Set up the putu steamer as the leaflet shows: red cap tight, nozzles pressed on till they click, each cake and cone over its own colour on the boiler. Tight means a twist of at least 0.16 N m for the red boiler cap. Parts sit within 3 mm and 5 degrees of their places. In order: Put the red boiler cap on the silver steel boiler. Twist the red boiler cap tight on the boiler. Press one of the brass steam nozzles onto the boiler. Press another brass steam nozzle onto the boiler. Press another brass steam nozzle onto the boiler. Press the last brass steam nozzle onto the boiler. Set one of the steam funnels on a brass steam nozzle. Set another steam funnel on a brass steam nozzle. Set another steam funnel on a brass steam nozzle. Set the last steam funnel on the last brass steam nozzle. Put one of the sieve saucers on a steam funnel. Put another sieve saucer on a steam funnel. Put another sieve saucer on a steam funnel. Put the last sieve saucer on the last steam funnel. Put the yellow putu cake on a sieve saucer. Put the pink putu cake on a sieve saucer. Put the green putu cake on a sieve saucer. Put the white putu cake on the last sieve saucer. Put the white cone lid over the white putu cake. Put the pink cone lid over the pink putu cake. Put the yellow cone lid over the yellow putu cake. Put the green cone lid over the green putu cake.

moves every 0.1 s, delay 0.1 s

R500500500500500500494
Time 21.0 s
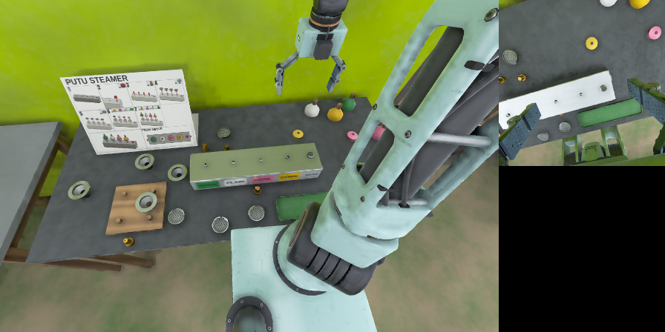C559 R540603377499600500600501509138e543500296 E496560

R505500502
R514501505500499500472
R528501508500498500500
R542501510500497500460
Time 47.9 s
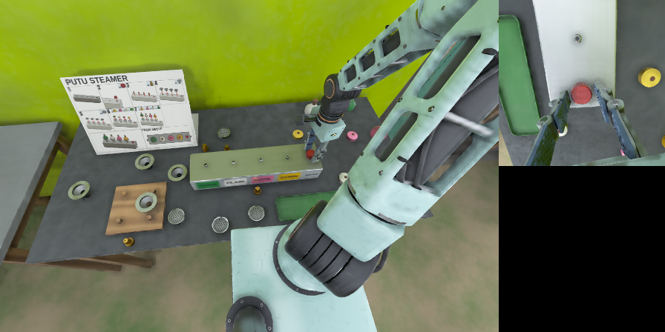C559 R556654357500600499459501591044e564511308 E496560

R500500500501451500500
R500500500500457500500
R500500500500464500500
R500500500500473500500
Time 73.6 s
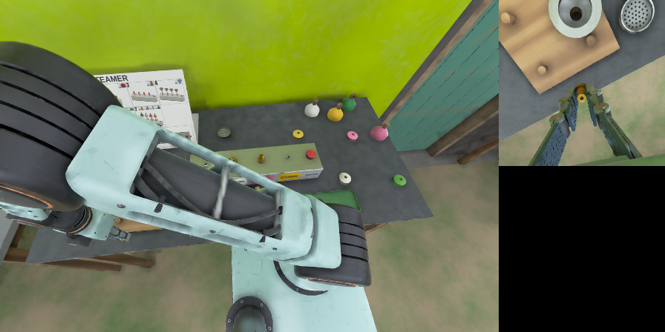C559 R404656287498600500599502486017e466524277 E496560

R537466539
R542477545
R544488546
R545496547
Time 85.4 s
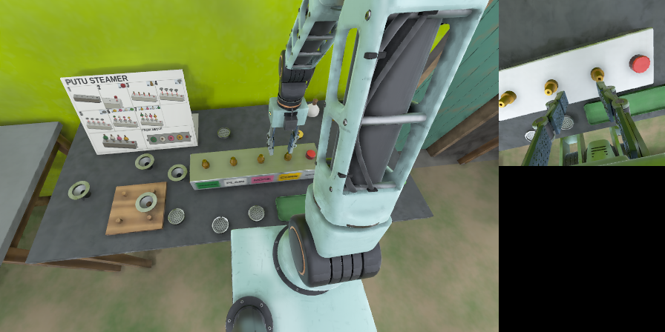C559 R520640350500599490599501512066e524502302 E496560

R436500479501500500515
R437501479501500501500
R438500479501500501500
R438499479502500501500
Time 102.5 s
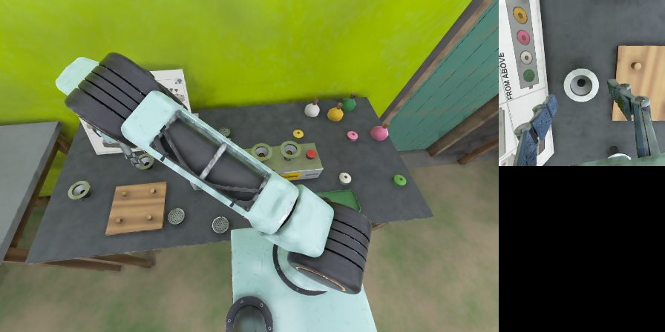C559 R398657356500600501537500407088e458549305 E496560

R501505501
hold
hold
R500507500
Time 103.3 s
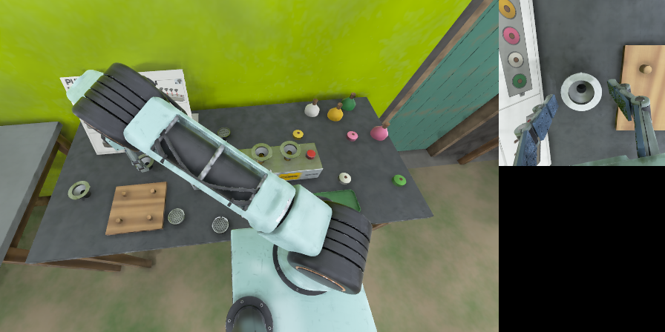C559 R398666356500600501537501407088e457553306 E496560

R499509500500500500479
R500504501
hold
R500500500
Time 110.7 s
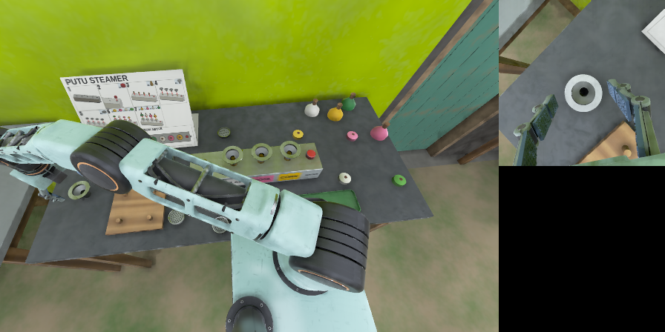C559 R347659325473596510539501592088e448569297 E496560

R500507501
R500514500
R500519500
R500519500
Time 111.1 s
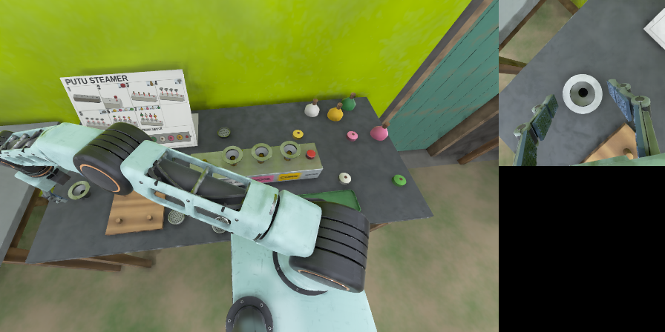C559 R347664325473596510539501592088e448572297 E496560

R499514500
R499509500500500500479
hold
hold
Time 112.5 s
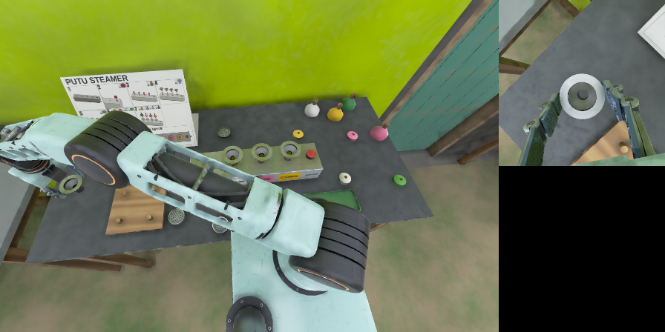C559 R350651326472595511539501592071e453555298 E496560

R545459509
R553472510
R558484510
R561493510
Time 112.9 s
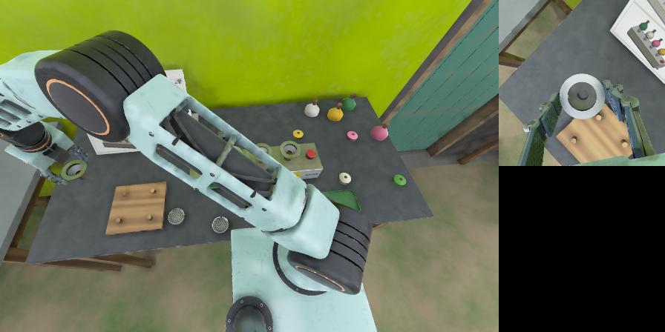C559 R367636329472595511539501592071e465535300 E496560

R562498510
R561500510
R561500509
R564499508
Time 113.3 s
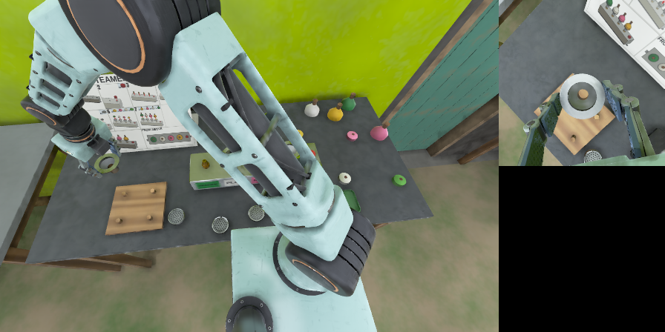C559 R397634334472595511539501592071e486516302 E496560

R564498508
R563500509
R562501510
R562500511
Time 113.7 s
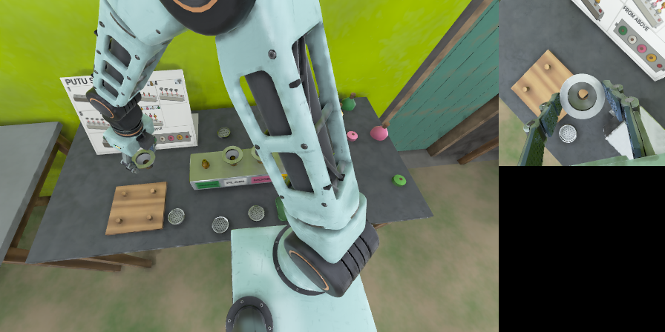C559 R424634338472595511539501592071e503507301 E496560

R561500510
R561502510
R555502510
R545503509
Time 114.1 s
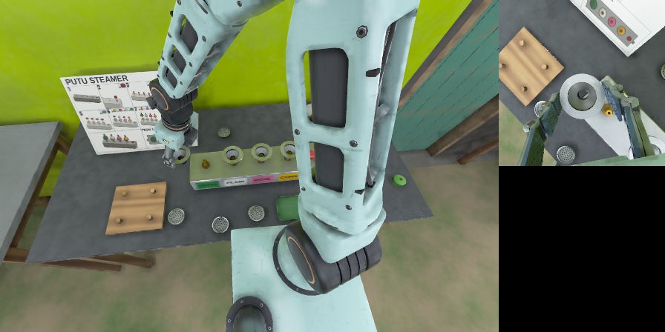C559 R450634343472595511539501592071e518502299 E496560

R530507506500500499500
R514510503
R504507501
hold
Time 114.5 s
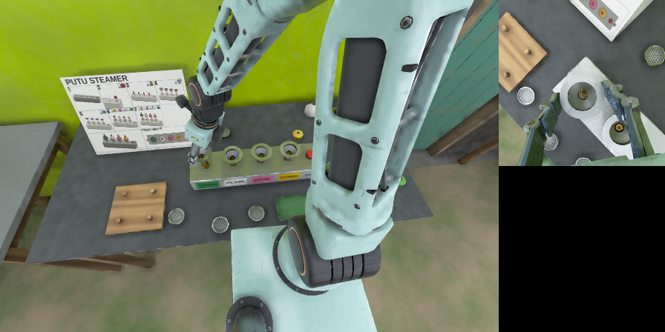C559 R461637345472596510539501592071e522502301 E496560

hold
hold
R499500501
R498501501
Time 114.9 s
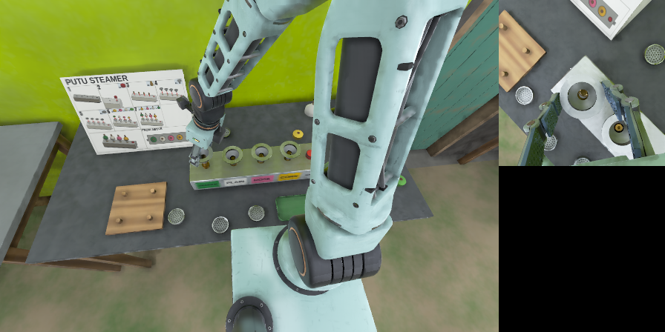C559 R461637345473596511539501592071e522502301 E496560

R498505501
R499509501
R500510501
R500510500
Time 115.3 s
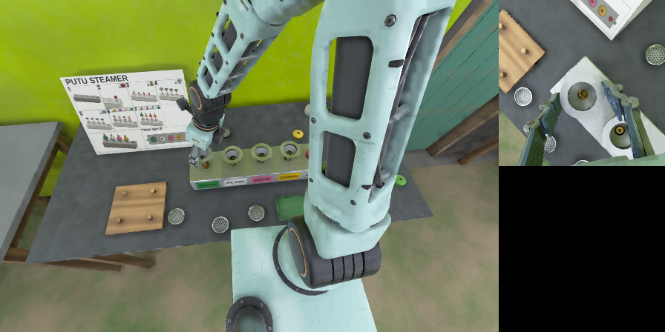C559 R461640346473596510539501592071e520504304 E496560

R500510500
R500510500500500500514
R500506500500500500511
hold
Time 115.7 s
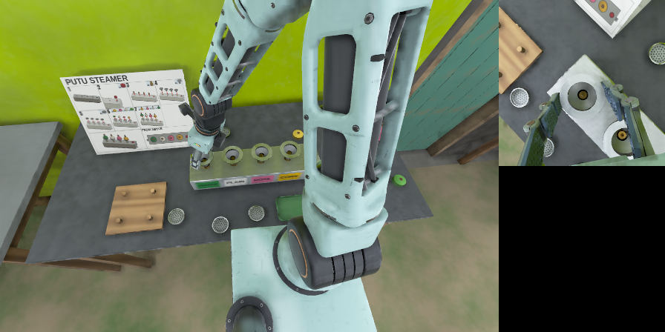C559 R461644346473596510539501592075e519505306 E496560

hold
R500498500
R499489498
R498480494500500499500
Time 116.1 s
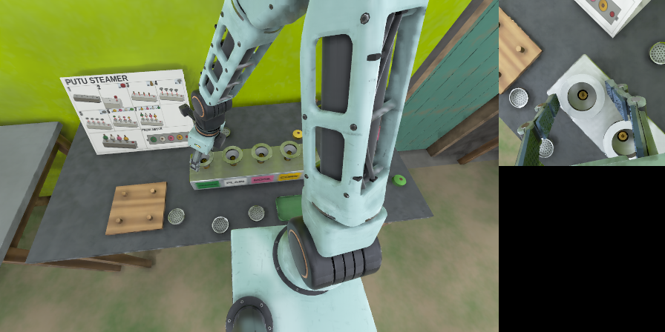C559 R461644345473596510539501592082e519504305 E496560

R492476478499500498500
R484478462498500496495
R479486449497500494500
R477495441497500493493
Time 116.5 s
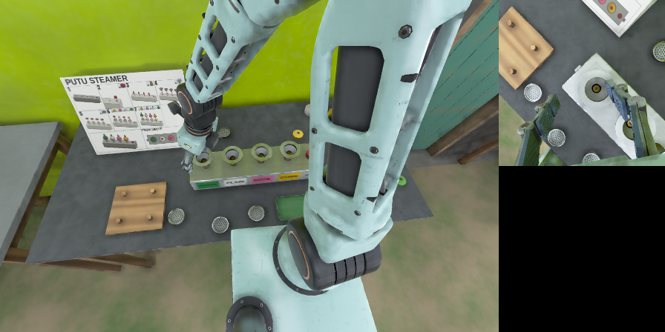C559 R456634334477597509539501592077e517500291 E496560

R477502439496500492500
R477507439496500492500
R479521443496500493500
R482535449496500493500
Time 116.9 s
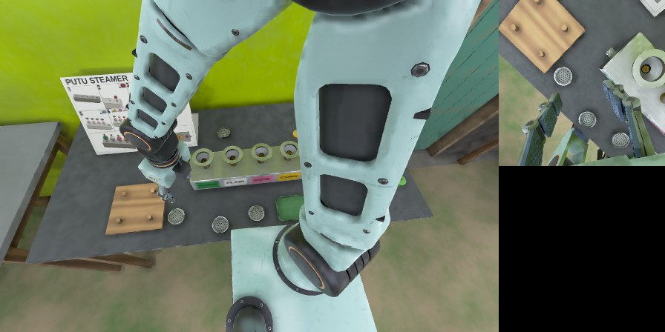C559 R446636308488599505539500592073e507501287 E496560

R487549463496500493500
R491554478496500494500
R496547489497500496500
R498532496
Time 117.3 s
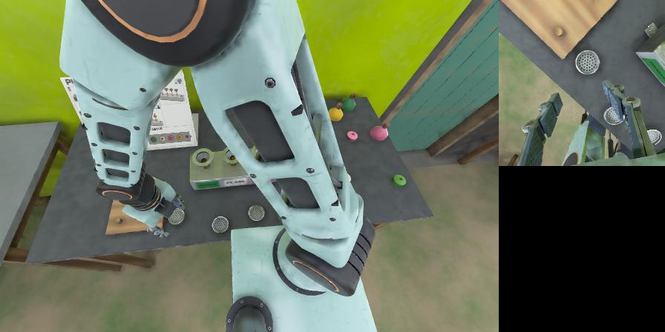C559 R442656294499600500539500592073e486512292 E496560

R500516498499500500500
hold
R500500501
hold
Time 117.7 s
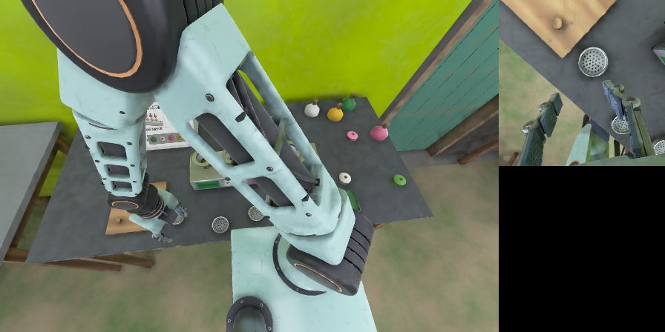C559 R441662293500600499539501592073e482515293 E496560

hold
B500496500
B500490500
B501483500
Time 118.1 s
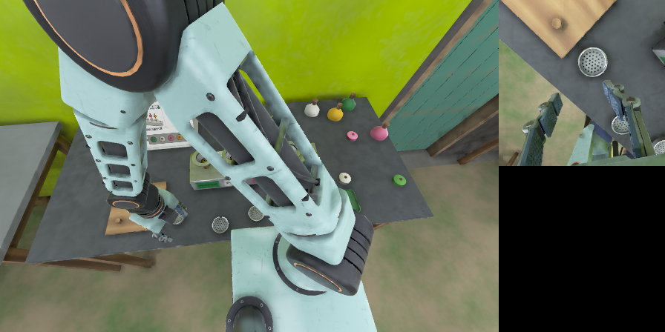C559 R442663293500600499539501592073e483515294 E496560

B501477500
B501472500
B501469500
B501467500
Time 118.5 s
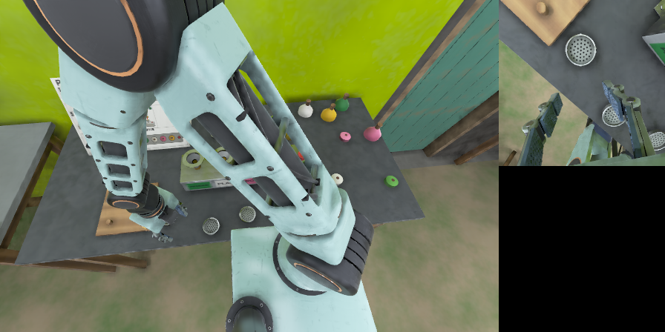C559 R442663293500600499539501592073e484515294 E496560

B501466500
B501467500
B501470500
B500475499
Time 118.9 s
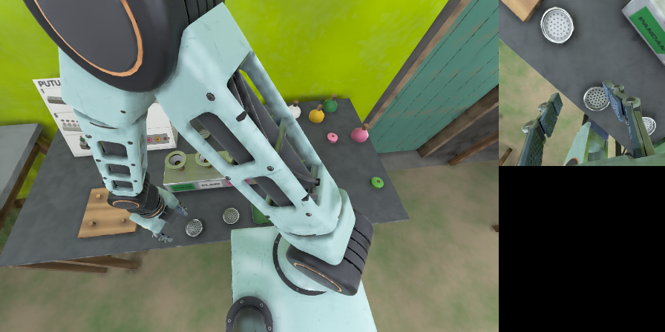C559 R441662293500600499539501592073e484515294 E496560

B500480499
B500486500
B501493501
hold
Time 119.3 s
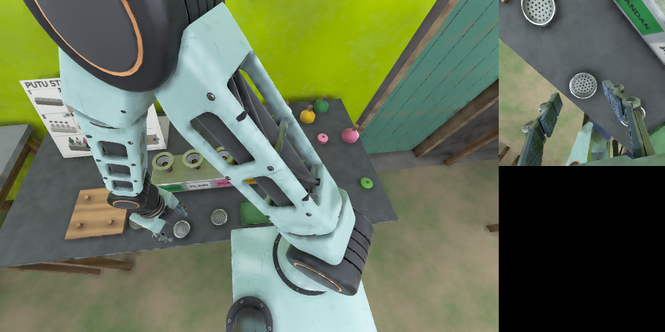C559 R441662293499600499539501592073e482515294 E496560

hold
hold
hold
R500501500
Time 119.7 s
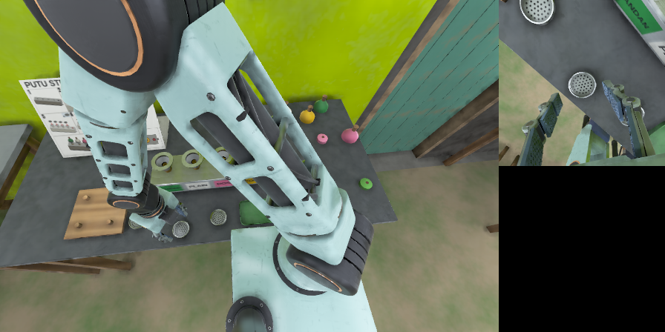C559 R441662293500600499539501592073e482515294 E496560

R500508500
R499517499
R499524498
R500525498
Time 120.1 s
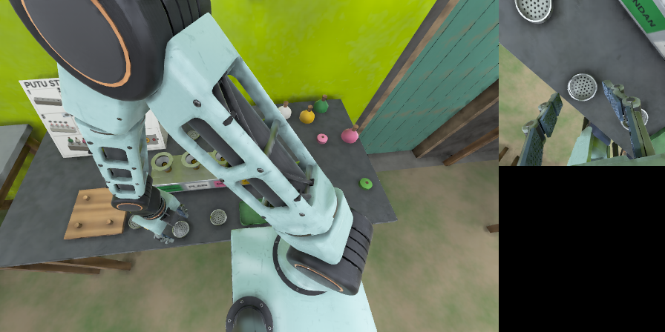C559 R441668293500600499539501592073e479517294 E496560

R501519499
R501511500500500500481
R500505500
hold
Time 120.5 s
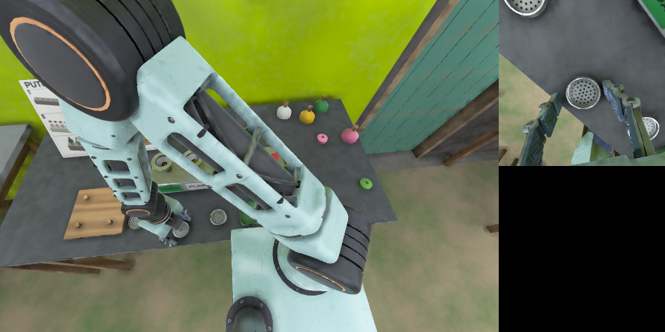C559 R441675292500600498539501592065e473523294 E496560

hold
R500498500
R499489500
R499478500
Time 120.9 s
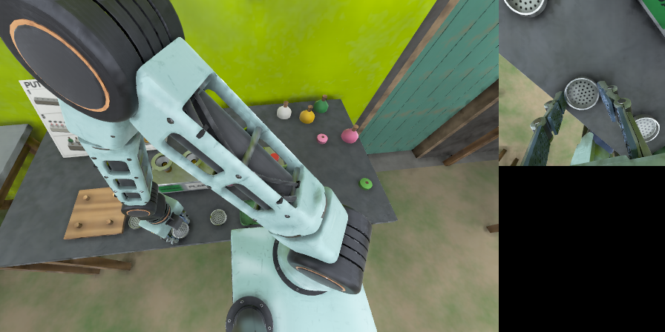C559 R441673292500600499539501592057e474522294 E496560

R499464503
R500452507
R503445512500500500500
R505444518
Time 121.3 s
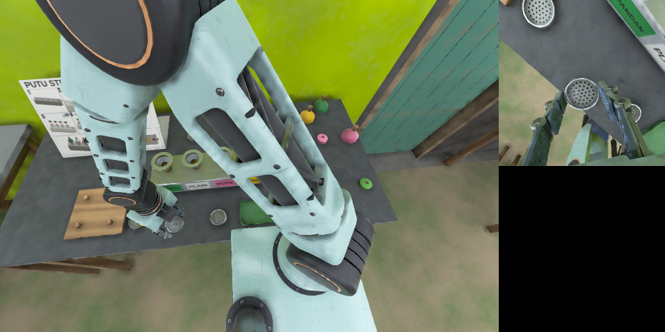C559 R441654295499600499539501592057e489510293 E496560

R508450529
R509458541
R511471551
R511485557
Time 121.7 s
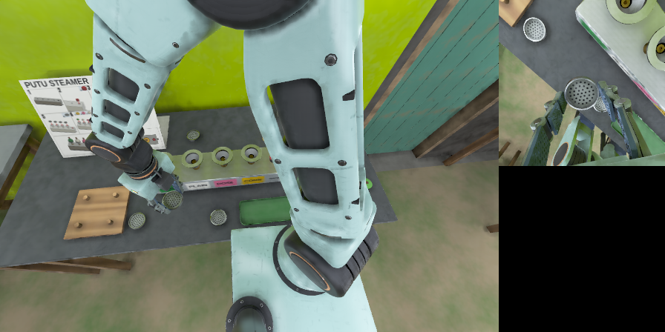C559 R445636311499600499539501592057e504503293 E496560

R511494561
R511499558
R511501552
R509502544
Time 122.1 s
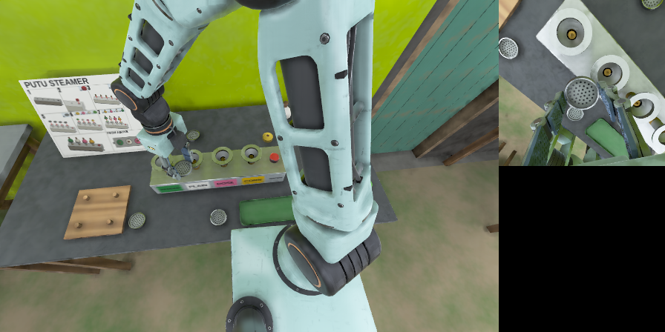C559 R450634336500600498539502592057e507507303 E496560

R505506528
R503509514
R501507505
hold
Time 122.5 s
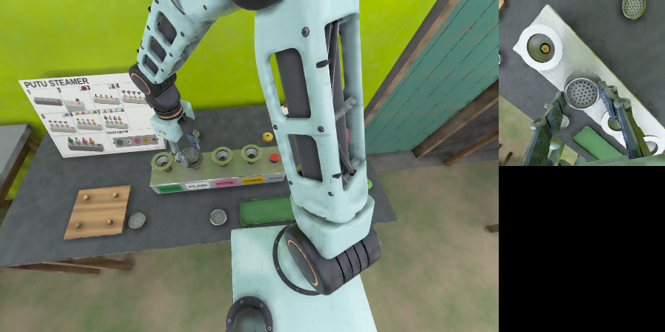C559 R451637344500600498539502592057e506509308 E496560

hold
hold
R501500500
R502501500
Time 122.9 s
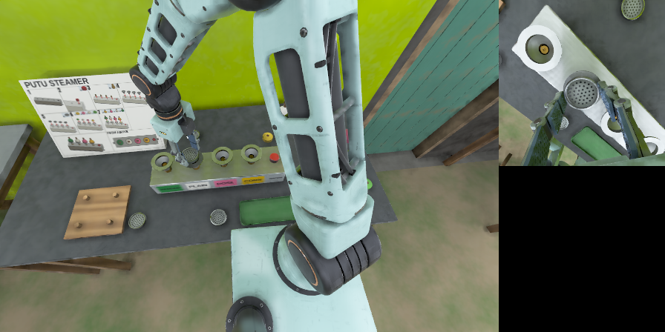C559 R451637344500600499539501592057e506509308 E496560

R502502500
R501504500
R501505500
R500505500
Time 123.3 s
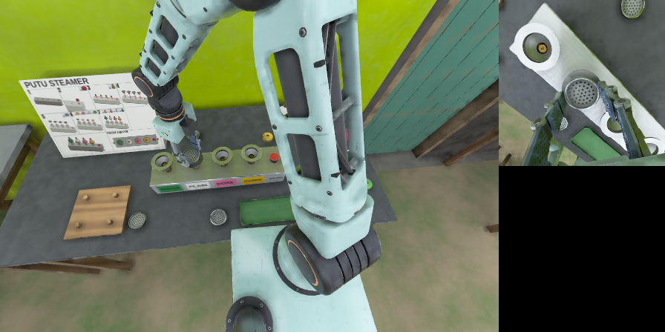C559 R452639344500600499539501592057e506510309 E496560

R500504500
R500504500
R501504500
hold
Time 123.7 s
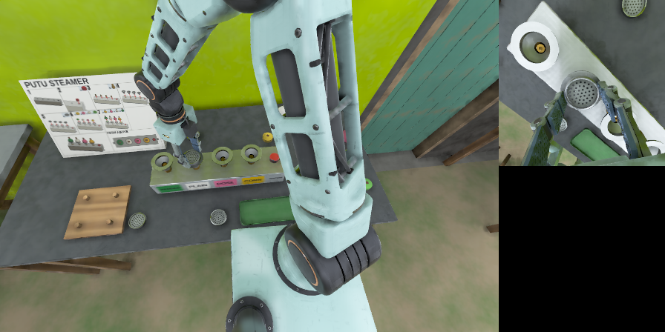C559 R452641344500600499539501592057e505510309 E496560

R500500500
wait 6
R500500500500500500510
hold
hold
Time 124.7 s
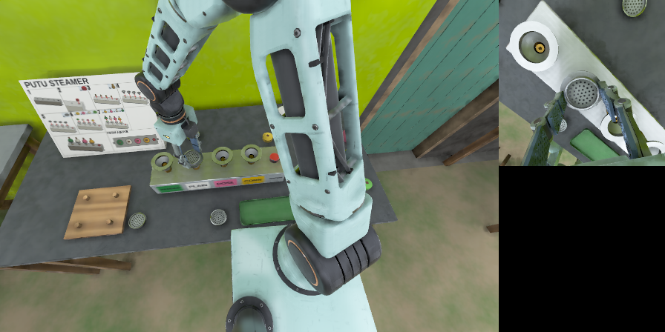C559 R452641344500600499539501592065e505510309 E496560

hold
R500494501
R500484503
R497479515
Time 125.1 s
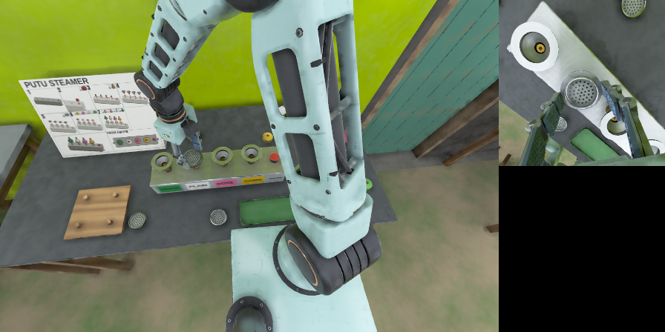C559 R452638345500600499539501592067e506509308 E496560

R491481534
R485487550500500500504
R482495558
R481503561500500500505
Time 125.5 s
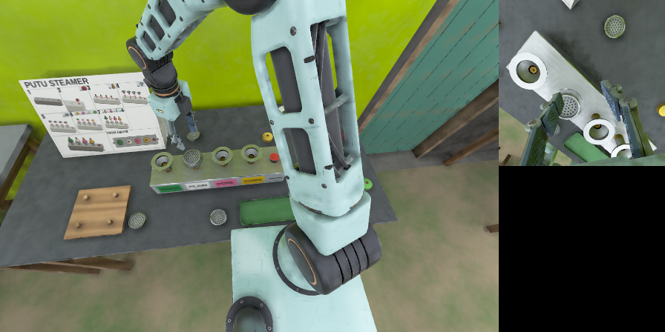C559 R446631364500600499539501592071e504515317 E496560

R482511562
R484524558
R487539547
R490552534
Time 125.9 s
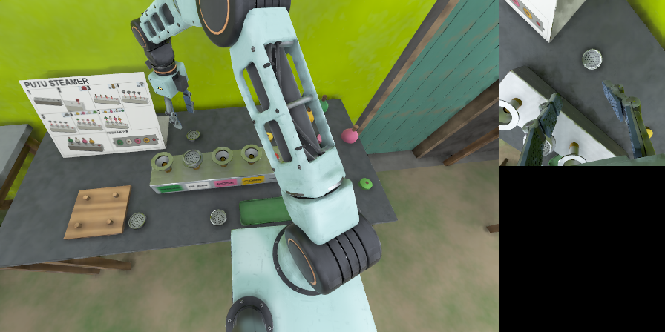C559 R440638386500600498539502592073e498529329 E496560

R493559521
R496554511
R498540504
R499525501
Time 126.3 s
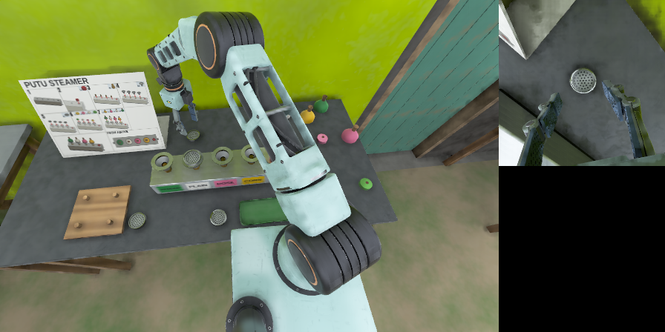C559 R438663394500600498539502592073e491551340 E496560

hold
R500502500
hold
hold
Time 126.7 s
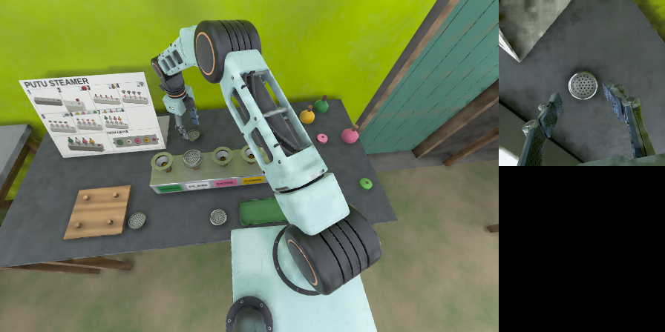C559 R437665394500600499539501592073e490552340 E496560

R500507501
R500513501
R500518501
R500519501
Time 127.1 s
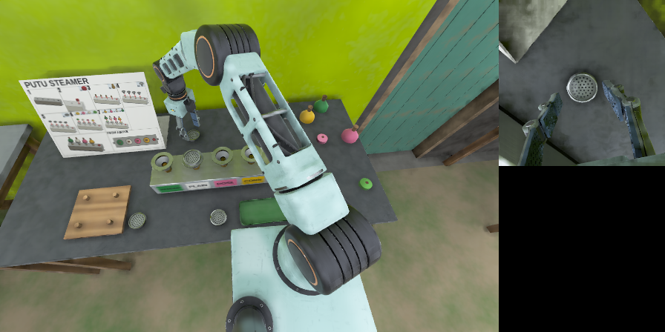C559 R437670395500600499539501592073e490555341 E496560

R500515500
R500509500500500500482
hold
R500501500
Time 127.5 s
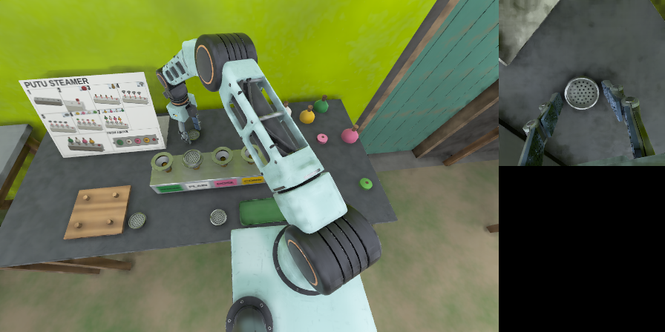C559 R437675395500600499539501592061e489558342 E496560

hold
R500499500
R500489500
R500476500
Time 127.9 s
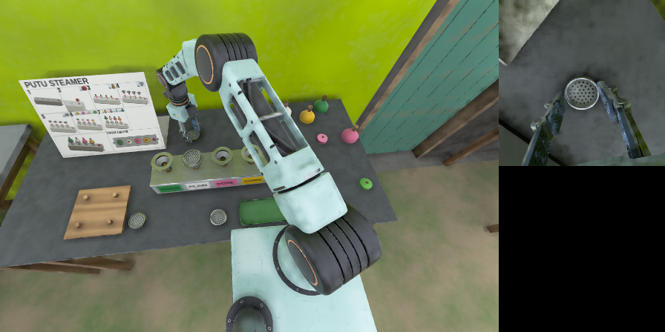C559 R438673395500600499539501592056e489557341 E496560

R502459498
R506447494
R512441487
R519444479
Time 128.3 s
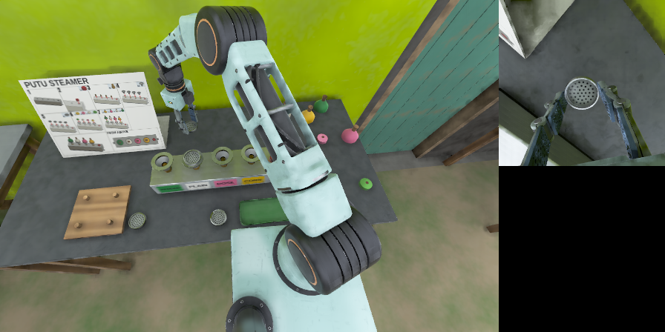C559 R440652392499600499539501592056e494541336 E496560

R526452470
R532464461
R538477454
R541487450
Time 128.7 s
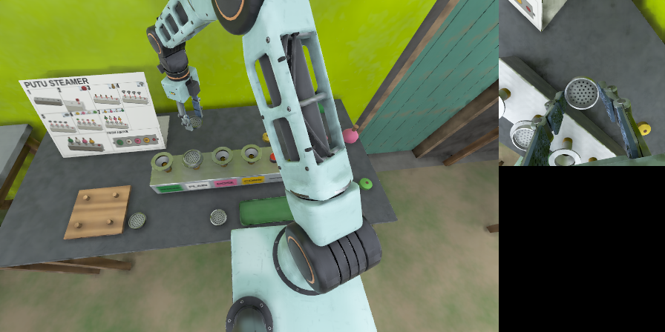C559 R453636377499600500539500592056e506519323 E496560

R542494448
R540497449
R537500452
R532502459
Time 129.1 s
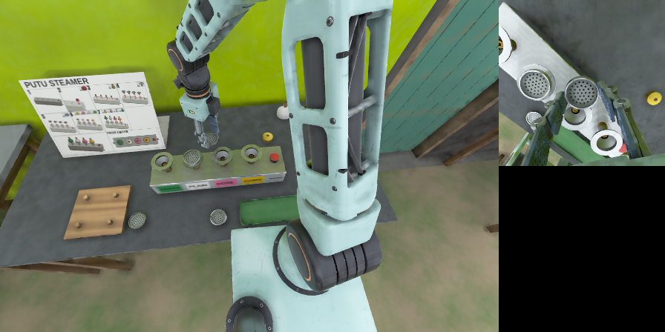C559 R471634355499600500539500592056e516506307 E496560

R521507474
R510510487
R503508496
hold
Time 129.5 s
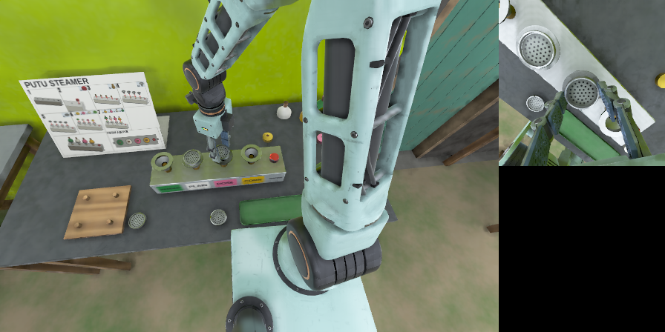C559 R477637347499600499539501592056e518504303 E496560

hold
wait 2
R500501500
hold
R500503500
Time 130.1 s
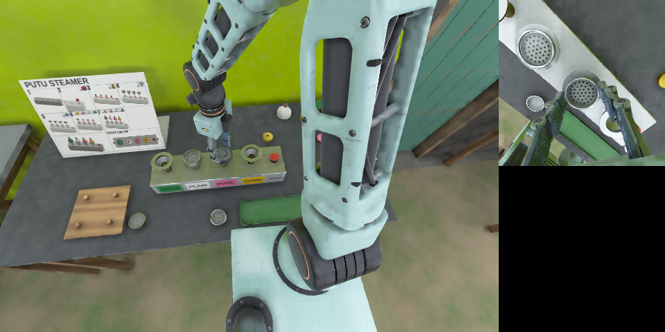C559 R477638347500600499539501592056e518504304 E496560

R500504500
R500505500
R500505500
hold
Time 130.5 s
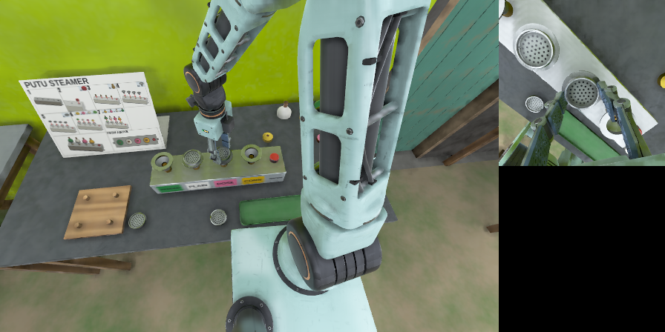C559 R477640347500600499539501592056e517505305 E496560

hold
hold
R500500500500500500511
hold
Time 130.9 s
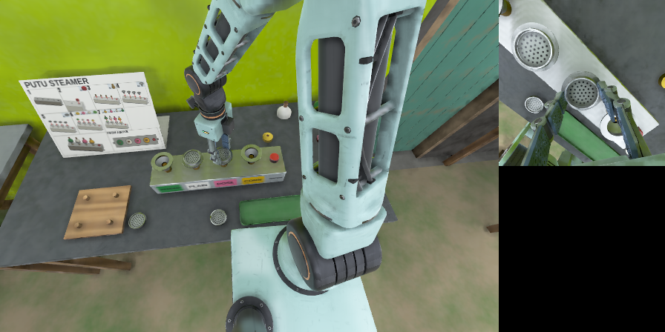C559 R477640347500600499539501592056e517505305 E496560

hold
hold
R499495500
R497485499
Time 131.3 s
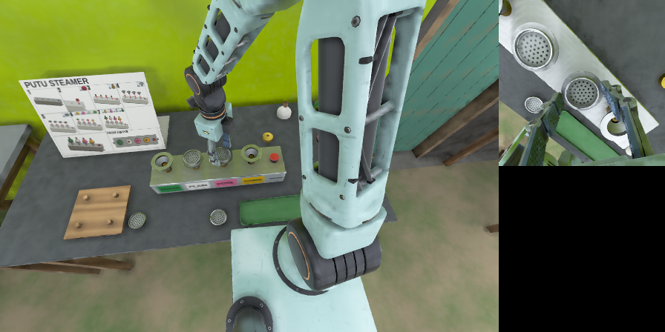C559 R477640347500600499539501592067e517505305 E496560

R488479493501499500500
R474480483500498500505
R461486474500497500504
R453494469500496500500
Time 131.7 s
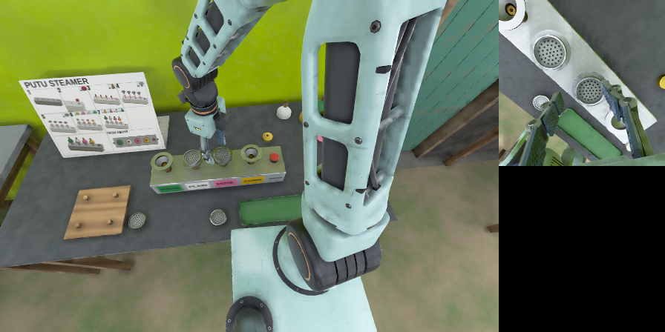C559 R469632343500600499538501593072e516502299 E496560

R448498467500495500500
R446499467499496500500
R446500468499496500500
R447501468500495501500
